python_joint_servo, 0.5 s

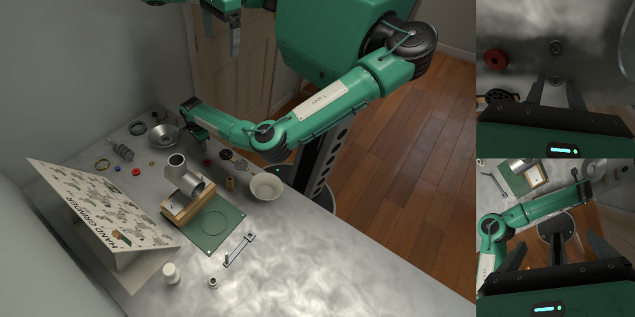R joints 94 25 -61 117 -71 115 -82, 419 -71 511, 0 0 -100, 0 -100 0, 110. L joints 59 -11 -98 66 -112 77 81, 455 -197 13, -9 0 -100, 0 -100 0, 40. Torso joints 819. Base. Camera 787 509 864, -38 -51 -77, -81 58 2
right.servo_j([1.648, 0.429, -1.064, 2.043, -1.240, 2.011, -1.435])
right.gripper.move(0.110)
left.servo_j([1.034, -0.185, -1.718, 1.154, -1.962, 1.346, 1.417])
left.gripper.move(0.040)
torso.move(0.819)
base.move(0.000, 0.000, 0.000)

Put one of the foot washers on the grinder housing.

right.servo_j([1.648, 0.429, -1.064, 2.042, -1.241, 2.011, -1.437])
left.servo_j([1.033, -0.187, -1.719, 1.148, -1.961, 1.345, 1.412])
left.gripper.move(0.000)
